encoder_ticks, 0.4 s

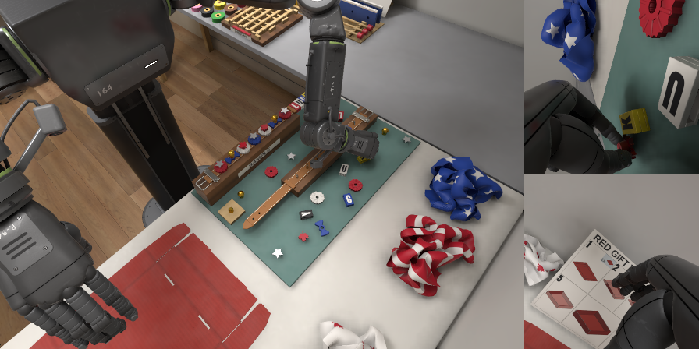R joints 129 48 -110 97 89 -71 49, 572 -221 400, 0 0 -100, 100 0 0, 81, tips 13 -10 103, 18 89 104, 3 89 105, -11 90 102, -24 88 86. L joints 91 38 -137 90 42 -79 83, 525 382 30, -24 65 -72, -94 -35 0, 1, tips 13 -29 105, 13 -49 105, 6 -37 56, -8 -35 50, -18 -34 45. Torso joints 738. Base. Camera 772 -135 723, -46 31 -83, 67 74 -9
3515,2596,794,3150,3061,1237,2601,81,13,-10,103,18,89,104,3,89,105,-11,90,102,-24,88,86,3082,2476,485,3076,2524,1144,2991,1,13,-29,105,13,-49,105,6,-37,56,-8,-35,50,-18,-34,45,738,0,0,2048

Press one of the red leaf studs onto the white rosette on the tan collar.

3516,2596,794,3150,3060,1237,2602,81,13,-10,103,18,89,104,3,89,105,-11,90,102,-24,88,86,3120,2543,508,3130,2512,1199,2993,0,14,-35,103,14,-43,103,6,-37,57,-8,-34,50,-17,-34,46,738,0,0,2048
